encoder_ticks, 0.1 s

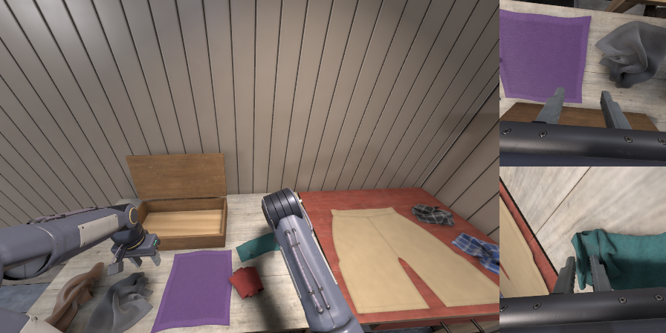R joints -24 72 -40 80 -11 59 45, 482 -272 34, -31 -48 -82, 45 69 -57, 20. L joints -34 13 -51 115 -11 52 -9, 368 310 221, 0 -1 -100, 0 100 -1, 51. Torso joints 563. Base. Camera 62 -6 796, 83 -6 -56, -8 -100 0
1776,2869,1592,2954,1927,2721,2556,20,1658,2194,1469,3358,1918,2634,1946,51,563,0,0,2048

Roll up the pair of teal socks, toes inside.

1788,2829,1610,2983,1941,2675,2535,20,1658,2194,1468,3358,1918,2634,1946,51,563,0,0,2048
